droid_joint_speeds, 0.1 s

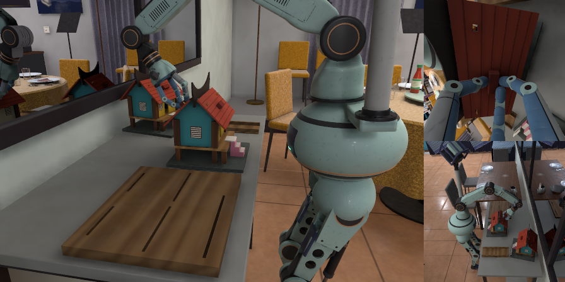R joints 2 50 75 -2 87 25, 464 -23 164, -59 -2 -81, 73 -44 -52, 17, tips 0 -20 145, 15 10 148, 2 12 137. Torso joints 322. Base. Camera 183 980 388, 17 -93 -33, -98 -18 0

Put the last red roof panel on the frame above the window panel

[0.00, -0.01, 0.02, 0.00, -0.01, 0.00, 0.69, 0.000, -0.026, 0.006, 0.000, 0.000, 0.000, -0.068, 0.015, 0.025, 0.000, 0.000, 0.000, 0.00]
